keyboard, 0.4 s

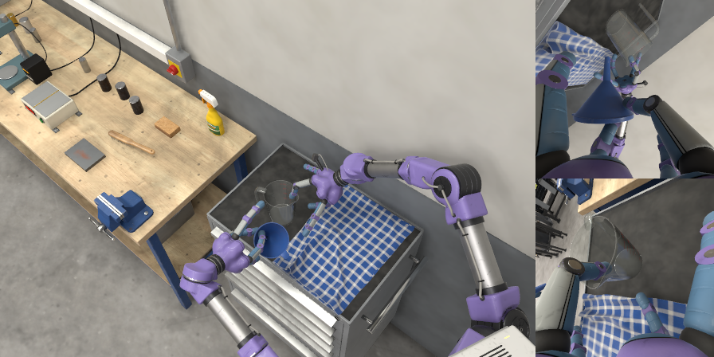R 13 1539 1019, -69 72 4, 72 70 -4, 70, tips 0 -45 179, 146 0 157, 0 45 179, -147 0 157. L -135 1398 807, 62 33 71, -77 9 63, 0, tips 0 8 178, 115 0 177, 0 -8 178, -116 0 176. Camera 1640, -6 81 59, 100 7 0

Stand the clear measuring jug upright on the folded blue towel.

R> d18 r2 w1 l3 x1
